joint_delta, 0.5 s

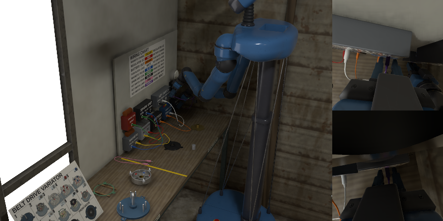R joints 14 9 83 8 -63 -16, 589 -316 57, 50 0 -87, 0 -100 0, 26. L joints -44 34 73 -21 -84 42, 586 -165 211, 51 0 -86, 0 -100 0, 26. Torso joints 788. Base. Camera -502 2209 1256, 39 -82 -41, -90 -43 1

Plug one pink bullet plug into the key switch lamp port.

R501488528499485502500 L486477601497415488500 B500500500
